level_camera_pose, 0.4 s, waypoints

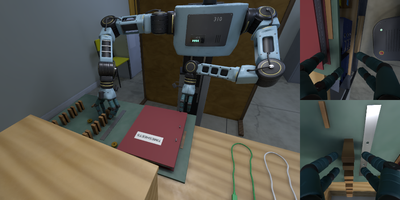R -238 463 559, -11 95 -29, 94 0 -35, 46, tips 18 -31 131, 19 31 131, -19 31 131, -19 -31 131. L 174 497 623, -14 94 -32, 32 35 88, 59, tips 18 19 132, 19 -56 127, -19 -21 131, -19 25 132. Base. Camera 519, -3 57 82, 100 5 0
R440616390489595471594500465046t500500500i500500500m500500500r500500500 L543624406486594468532535588059t500500500i500500500m500500500r500500500 B500500500

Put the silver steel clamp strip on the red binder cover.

R440616388489595471594500465046t500499500 L543628404491596474534528590037t500490500i500510504m500509500r500491500
